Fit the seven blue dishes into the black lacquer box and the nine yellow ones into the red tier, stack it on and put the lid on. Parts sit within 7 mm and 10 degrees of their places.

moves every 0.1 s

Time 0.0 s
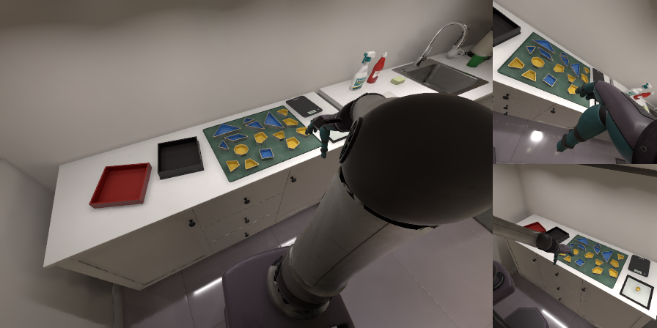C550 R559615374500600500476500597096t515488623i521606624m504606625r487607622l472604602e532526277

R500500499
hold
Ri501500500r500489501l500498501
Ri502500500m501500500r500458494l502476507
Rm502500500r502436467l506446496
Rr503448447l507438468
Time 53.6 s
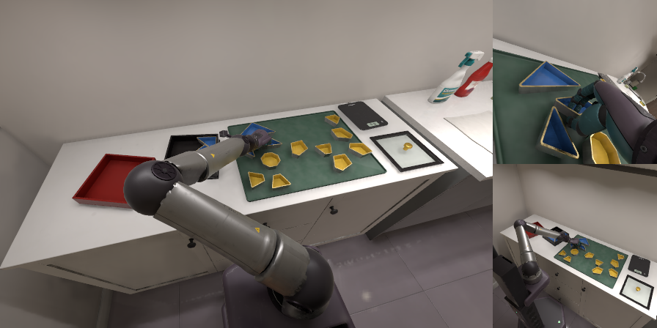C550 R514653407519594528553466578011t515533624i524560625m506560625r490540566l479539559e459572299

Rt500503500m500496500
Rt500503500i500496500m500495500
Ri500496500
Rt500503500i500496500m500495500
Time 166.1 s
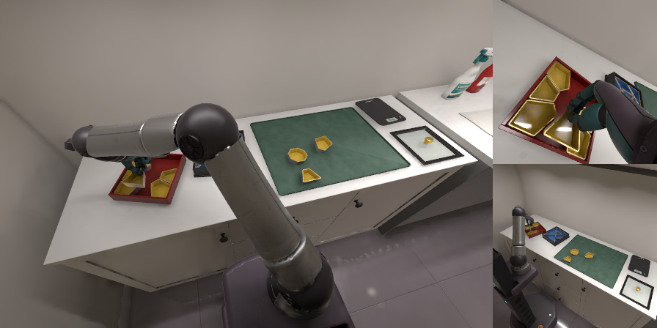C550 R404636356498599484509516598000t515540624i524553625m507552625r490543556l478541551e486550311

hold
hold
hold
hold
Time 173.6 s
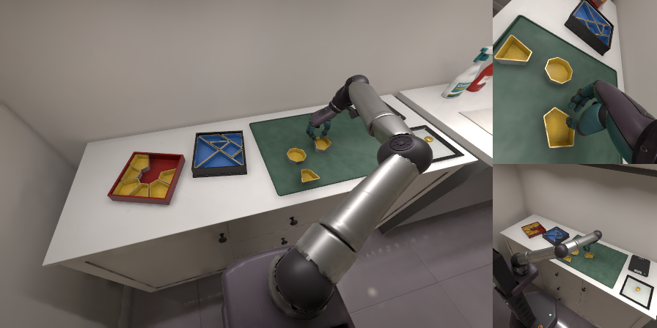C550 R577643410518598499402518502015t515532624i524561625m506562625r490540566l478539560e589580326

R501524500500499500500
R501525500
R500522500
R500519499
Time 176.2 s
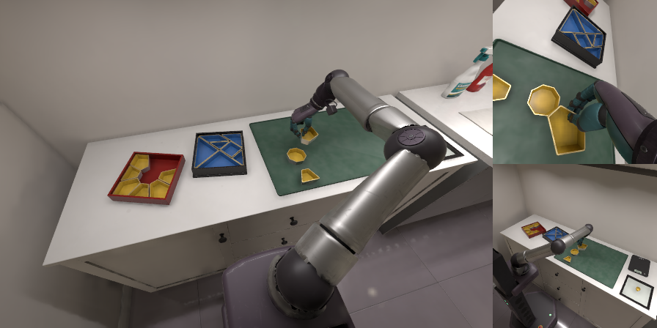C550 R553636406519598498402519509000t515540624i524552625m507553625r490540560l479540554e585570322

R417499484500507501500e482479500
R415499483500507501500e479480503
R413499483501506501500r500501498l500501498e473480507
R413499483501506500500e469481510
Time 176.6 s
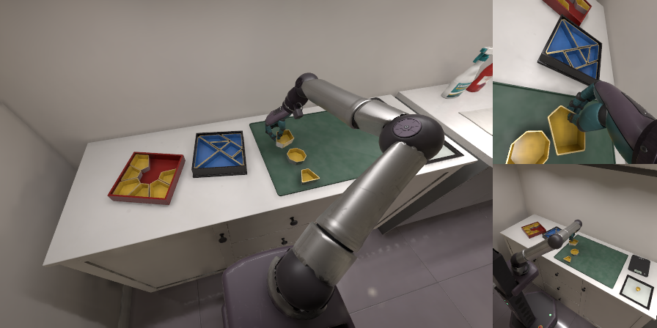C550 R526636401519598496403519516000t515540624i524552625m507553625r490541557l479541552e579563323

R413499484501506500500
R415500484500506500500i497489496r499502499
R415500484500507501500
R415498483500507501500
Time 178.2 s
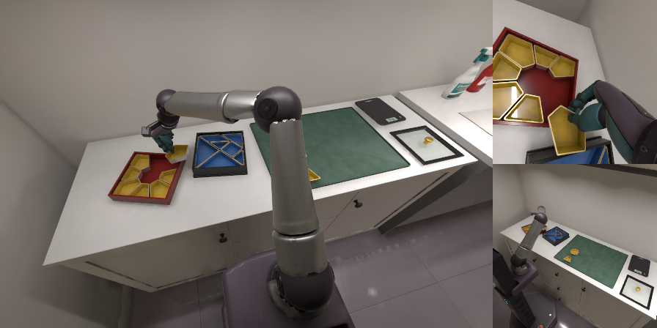C550 R422637382518598491411520542000t515540624i523552626m507553625r490543556l478541551e514558336

R467499493
R482500496
hold
hold
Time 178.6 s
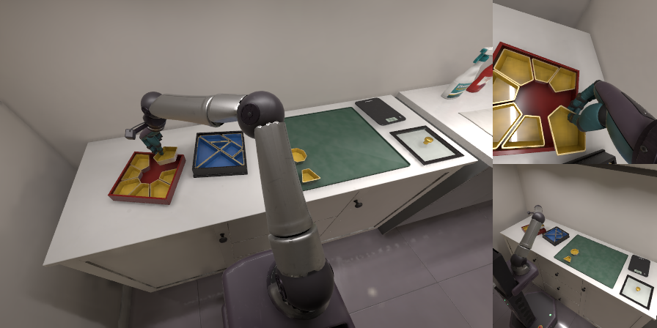C550 R414637381517598491412519543000t515540624i523552626m507553625r490543556l478541551e507560336

hold
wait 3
R503498499
hold
R503498499
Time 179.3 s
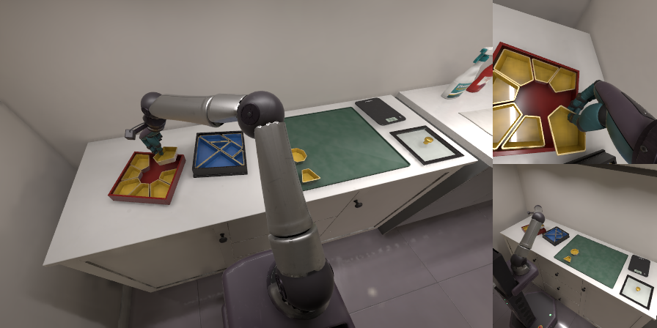C550 R414637381517598492412519543000t515540624i523552626m507553625r490543556l478541551e508560336

hold
R502499499
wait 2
R501508499499503500500
R500518499498505500500
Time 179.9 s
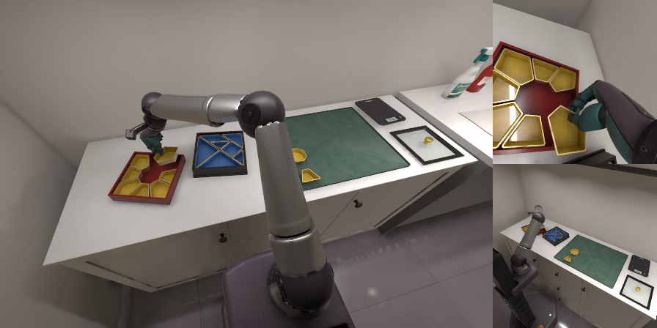C550 R414637380517598491412519544000t515540624i523552626m507553625r490543556l478541551e508560336

R500526499498505501500
R500528499498503501500
R501526500
R501522500t504523490m498490495
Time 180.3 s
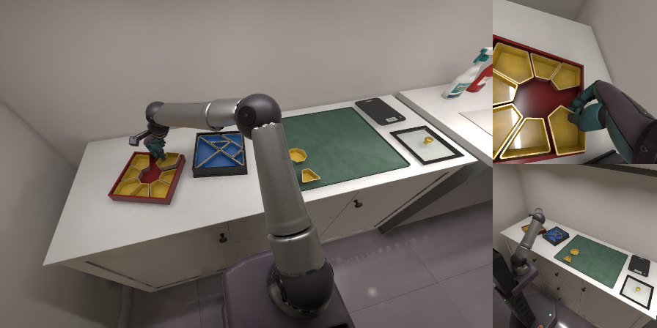C550 R414646380516598488414519547000t515540624i523552626m507553625r490543556l478541551e506563337

R501518500
R502514499
R502509499m500491496
hold
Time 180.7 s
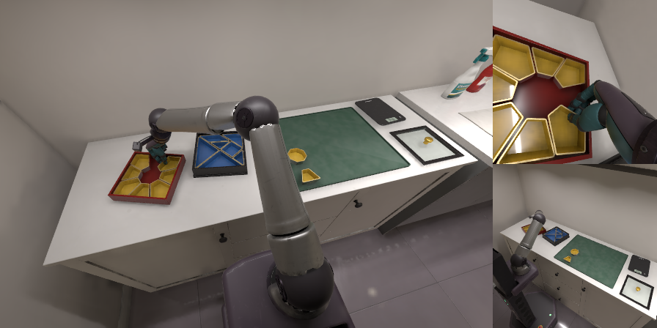C550 R413651380515598488414519547000t515540624i523552626m505552625r490543556l478541551e505564339

hold
hold
R503501501500499500500
R503501502500498500500
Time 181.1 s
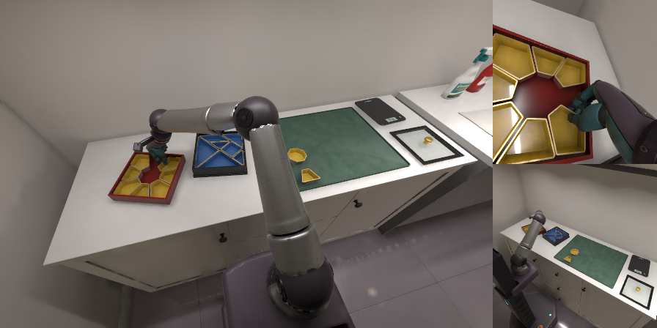C550 R413651380515598489413519546000t515540624i523552626m505552625r490543556l478541551e505564339

hold
R503500502
R503500502500499499500
hold
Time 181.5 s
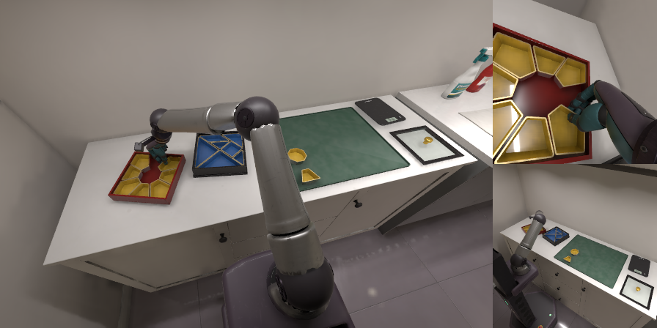C550 R414651381516598489413519545000t515540624i523552626m505552625r490543556l478541551e506565339

hold
hold
R501499499500500500500
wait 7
Rt502522491m500492496
R501499499t501511496i499495498m500496498
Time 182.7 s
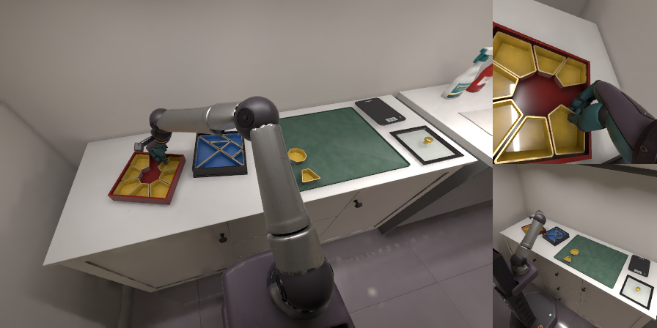C550 R414651380516598489412519544000t515540624i523552626m505552625r490543556l478541551e506565339

Rt500499500i500501500m500501500
Rt500498500i500503500m500502500
Rt500496500i500504500m499504500
Rt500493500i500510500m500508500r500498502l500499501
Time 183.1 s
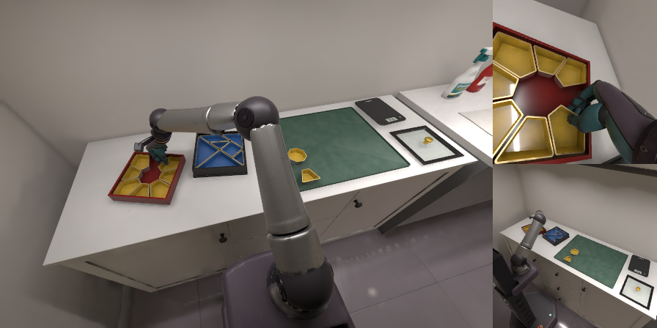C550 R414651380516598489413519545003t515537624i523555626m506554625r490543556l478541551e506565339

Rt501493500i500508500m500509500r500499504l500499503
Rt500497500i500505499m501510500r500497505l501497504
Rm501508501r500499506l501499506
R502491501i501499500m501507501r500500504l500500504
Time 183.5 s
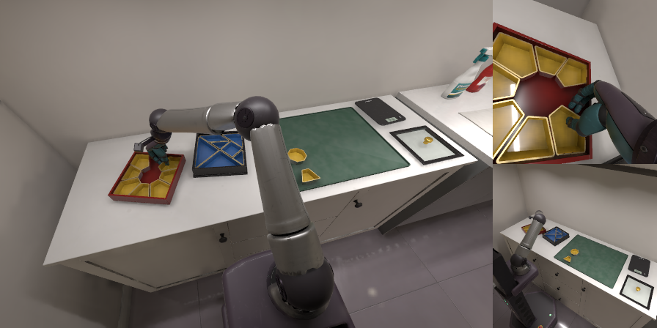C550 R414651380516598489412519544015t515531624i523562625m506562624r490540561l479539555e506565339

R502478501500501500500r500500504l500500503
R513466502l500500502
R529459503m500500501r500500502
R551465505500501499500m500496500l501500501
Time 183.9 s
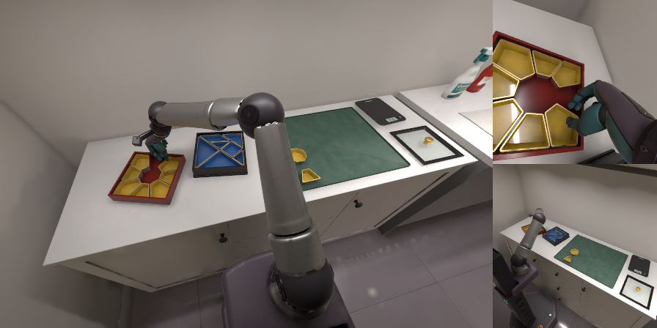C550 R417643381516598489413519545017t515532624i524561626m507566625r490540565l478539559e509560337

R568475507m499495500r500500501
R580486508
R586494507e562481487
R588498507500501500500e562485486
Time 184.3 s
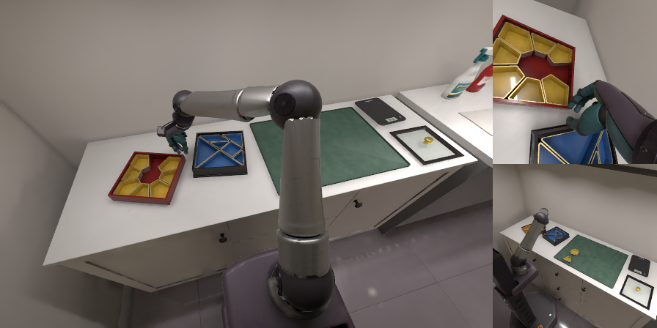C550 R439637384516598490413519546015t515532624i524561626m506562625r490540566l479539559e526552333

R589501507e561488484
R589501509500501499500e557491483
R588501511e554495482
R588500512499501499500e552499482
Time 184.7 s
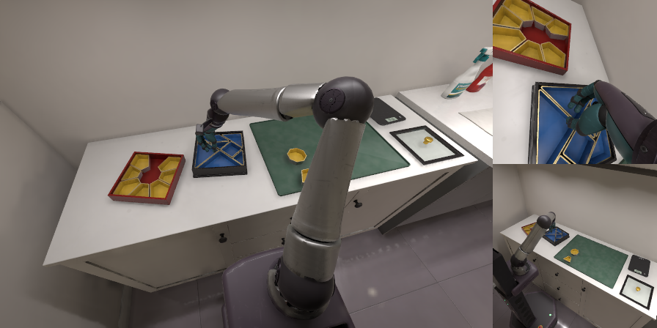C550 R467638387517598490414519547014t515532624i524561626m506562625r490540566l479539559e545548327

R587500512e550501481
R586499511500501499500e548502480
R584498509
R583499509500501499500
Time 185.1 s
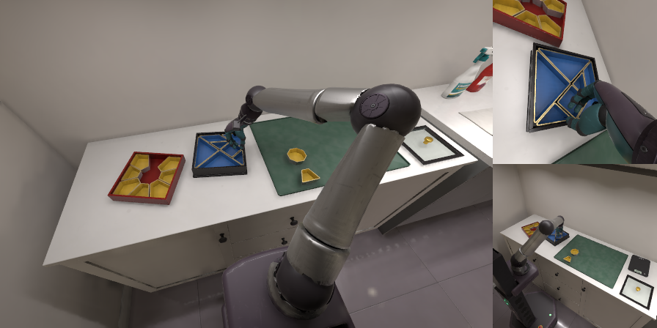C550 R494637391517598490414520548014t515532624i524561626m506562625r490540566l479539559e560549321

R584501510
R584504510500501500500
R584508510500501500500
R580510508500501499500e535517487
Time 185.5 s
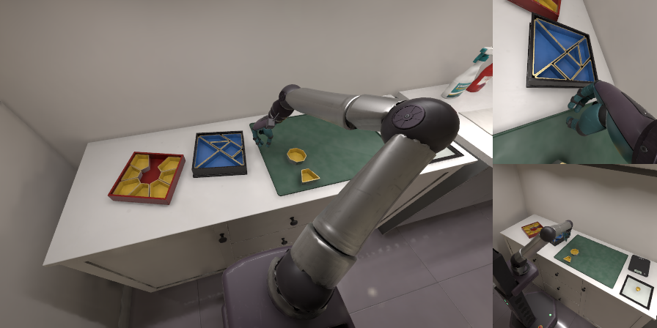C550 R520639395517598489415520548014t515532624i524561626m506562625r490540566l479539559e573552315

R573510506500501499500
R560509504
R546507503
R530505502
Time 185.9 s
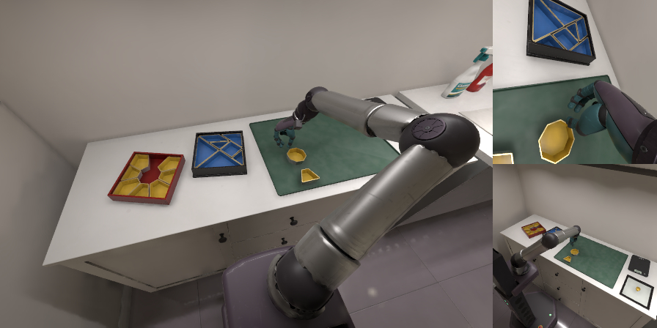C550 R541641397517598489415520549014t515532624i524561626m506562625r490540566l479539559e581557312

hold
hold
hold
hold
hold
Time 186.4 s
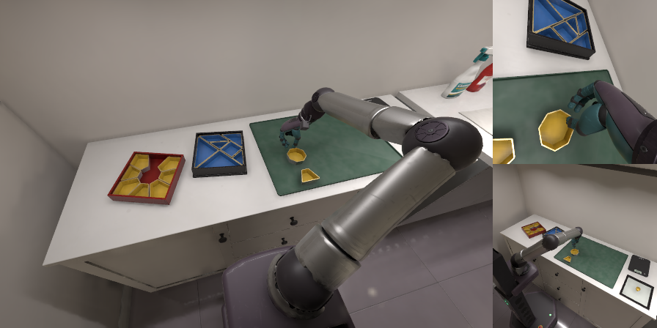C550 R545642398518598489415521549014t515532624i524561626m506562625r490540566l479539559e583558312

R500499499
hold
R499499499
R498499499
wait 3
R500501499
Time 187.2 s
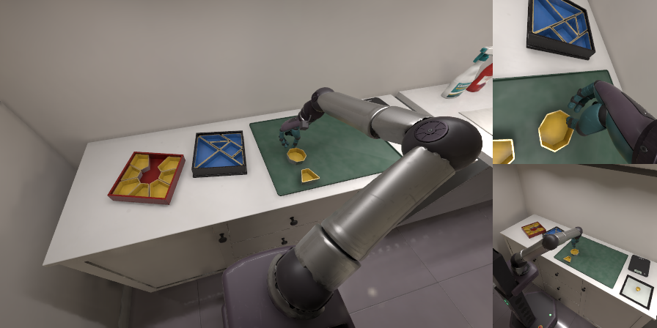C550 R545642398518598489415521549014t515532624i524561626m506562625r490540566l479539559e583557312

R500507498
R500515498
R500521498
R499523499
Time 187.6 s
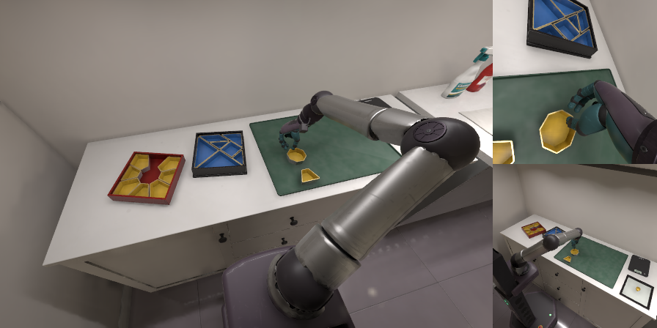C550 R545646398518598489415521549014t515532624i524561626m506562625r490540566l479539559e583559313

R499521499501500500500
R499518499
R500512499
hold
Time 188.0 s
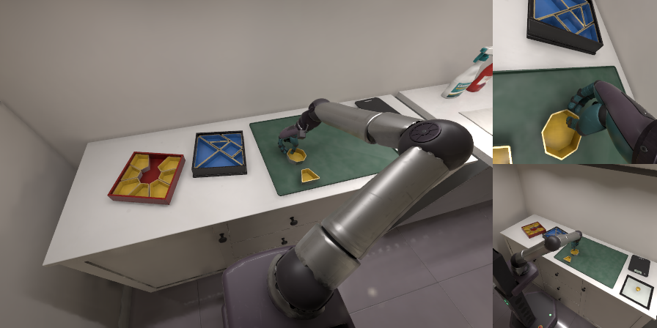C550 R545652398518598490416520549014t515532624i524561626m506562625r490540566l479539559e584561315

hold
hold
hold
Rt500505500i500494500m500495500
hold
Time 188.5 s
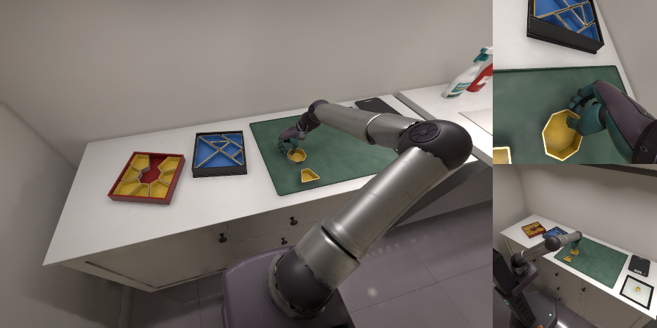C550 R545653398518598490415520549013t515533624i524560626m506561626r490540566l479539559e584561315

Ri500494500m500495500
Rt500505500i499493500m500494500
Rt500504500m500495500
Rt500504500m500495500
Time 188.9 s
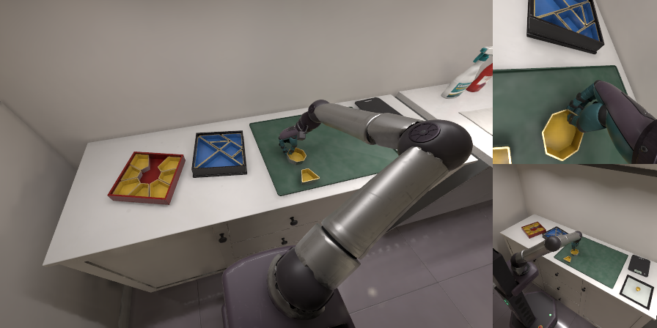C550 R545653398518598490415520549001t515538625i524553627m506554626r490540566l479539559e584561315

Rt501505498i499495498m500498498
Rt502514494i498492496m500495496r500500498l500500498
Rt503522490i497489495m499491494r500500497
Rt503523490i497489495l501500497
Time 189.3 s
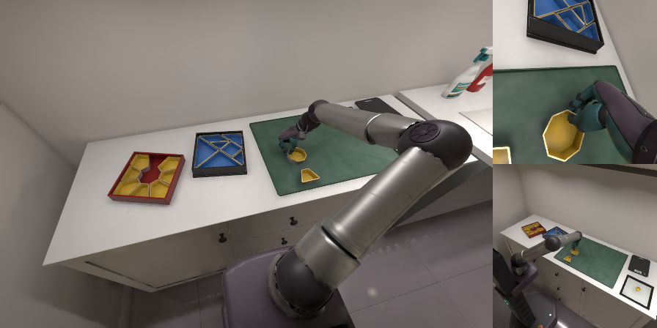C550 R545653398518598490415520549000t515539624i524552626m506553625r490540564l479539558e584561315

R499497499r500500497
R499488499t503521491i497488495r500500497l501501497
R498476500
R491461499500504500500r500500497l500500498
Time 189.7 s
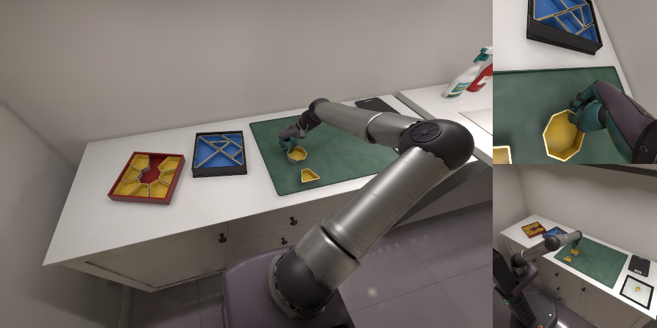C550 R544650398517598490415520549000t514540624i523552626m505553625r490540561l479540555e584560314

R481451498500508500500i498488495l500500498e483474488
R461454495500512499500r500501497l500500498e472468489
R441464491500515500500
R426478487500517500500
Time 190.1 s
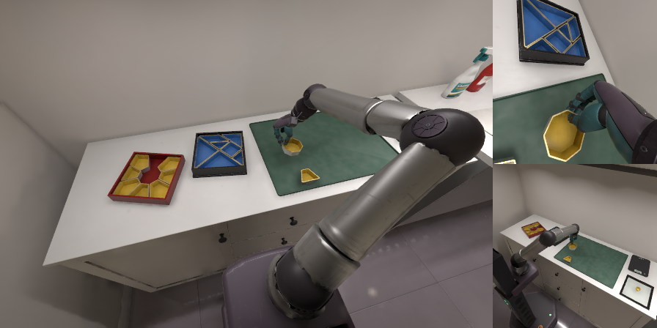C550 R535637397517598488421520558000t514539624i524551625m505553625r490541558l479540552e576551311

R419487485500519500500r500501498l500501499
R416494484500519500500
R414497483500519500500
R414499483500519500500r499502499l500501499
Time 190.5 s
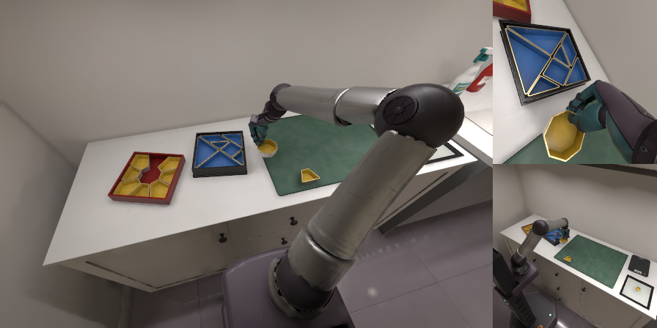C550 R509634392514598484435521573000t514539624i524551625m505553625r490542556l478541551e559541310

R415500483500520500500e440484504
R415499483501520500500e441489504
R415499482501519500500
R415499482501519500500
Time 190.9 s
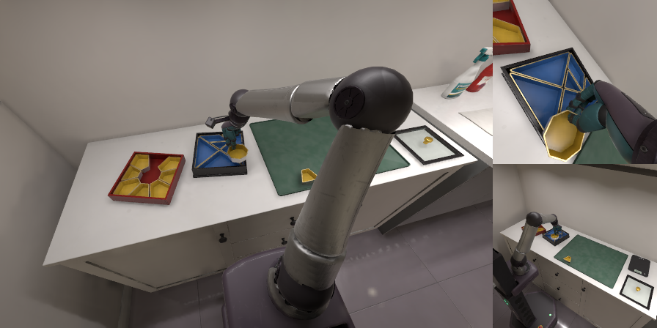C550 R482634387511598482452521585000t514539624i525551625m505553625r490543556l478542551e540537312

R415500482501519500500
R415501483501520501500
R415501483500520501500
R414501484500519501500
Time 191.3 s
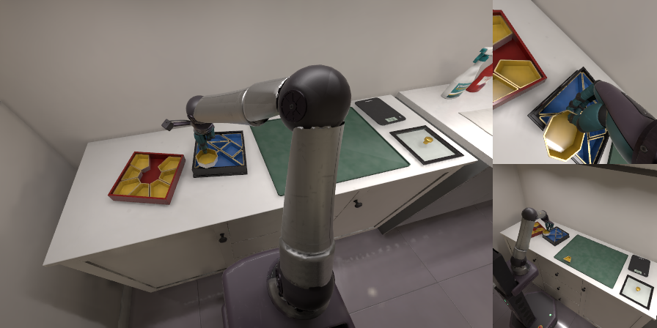C550 R455635381507598480471521593000t514539624i525551625m505553625r490543556l478542551e522538314

R414502485500519500500e439523515
R415502485501519500500e437527514
R418503485501519500500
R425501485501517500500
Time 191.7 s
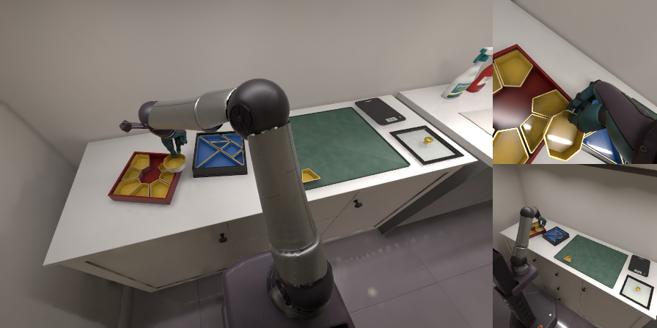C550 R427636377502598479491521597000t514539624i525551625m505553625r490543556l478542551e502546318

R434500485501515500500
R447500487500512500500
R461500490500509500500
R477500494
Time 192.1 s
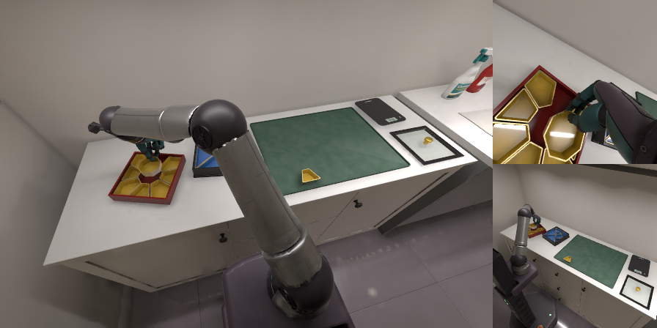C550 R409636373500598479505521598000t514539624i525551625m505553625r490543556l478542551e487555318

hold
hold
hold
hold
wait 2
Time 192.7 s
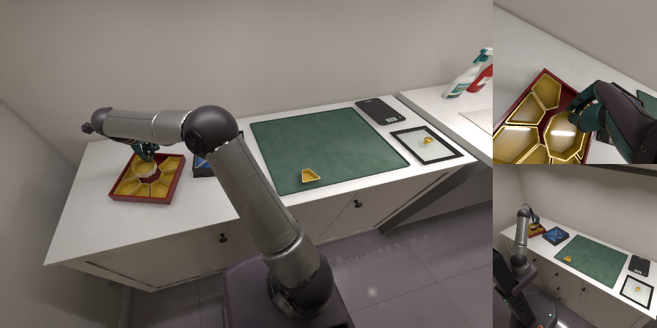C550 R406636372499598479507521598000t514539624i525551625m505553625r490543556l478542551e484557318

hold
hold
R502498500
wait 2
R502508500501504501500
R502518501501508501500
R502526501501508500500
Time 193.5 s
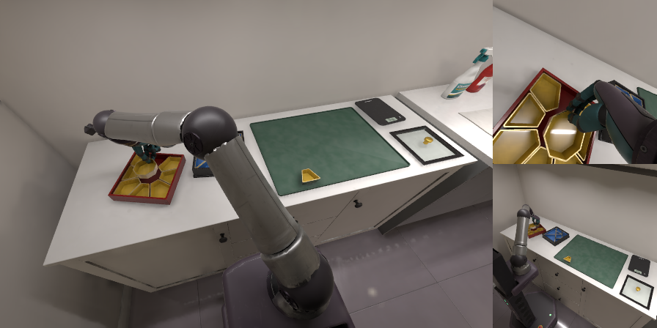C550 R406640373498598480512520597000t514539624i525551625m505553625r490543556l478542551e484557318

R501528501501506500500
R502526501
R502523500
R502519500
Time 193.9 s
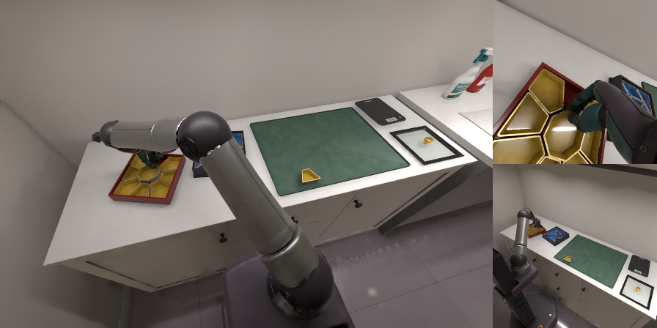C550 R406648373497598481516519597000t514539624i525551625m505553625r490543556l478542551e481560319

R502514500e498508506
R502509500t504522491i496488495
hold
hold
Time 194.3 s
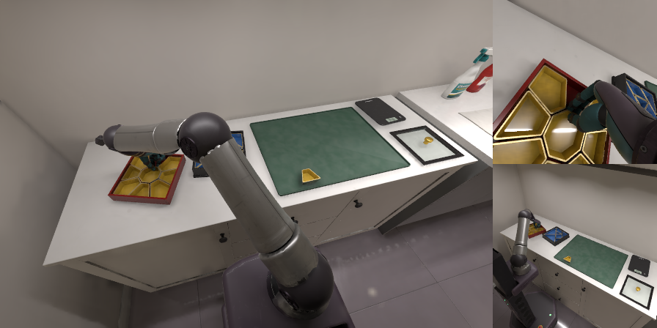C550 R406651373497598481516519597000t515539624i524551626m505553625r490543556l478542551e481562320

hold
Rt503517493i497491496m500493497
Rt501506498i499497499m500498499
Rt500499500i500501500m500501500
Rt500497500i500503500m500503500
Rt500495500i501507501m500505500
Rt500493500i501513500m500508500r500498504l500499504
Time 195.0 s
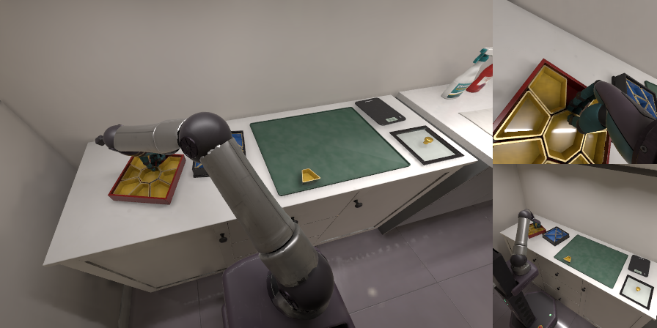C550 R406651373497598481516519597004t514536624i524555626m505556625r490543556l478542551e481562320

Rt501495500i500508499m501505500l500499503
Rt501498500i499503499r500498507l501498506
R501497499r500500504l501500503
R502486500500501500500r500500504l500500503
